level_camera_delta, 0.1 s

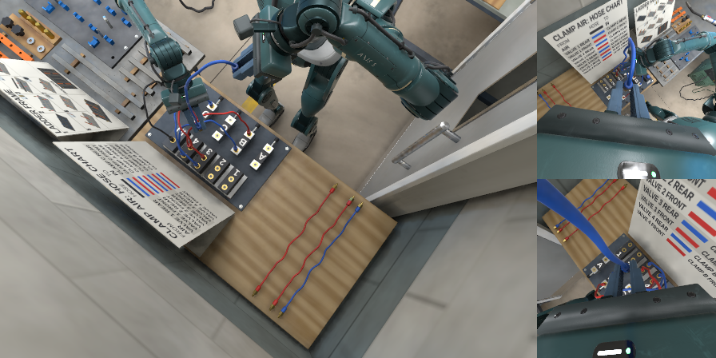R -196 910 329, 23 79 -57, -93 0 -38, 13. L -56 608 335, -61 79 -2, -4 -1 100, 14. Base. Camera 1208, 0 98 19, 100 0 0

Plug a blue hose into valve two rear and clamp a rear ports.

R504498500500502500487 L497505496499502500486 B500500500
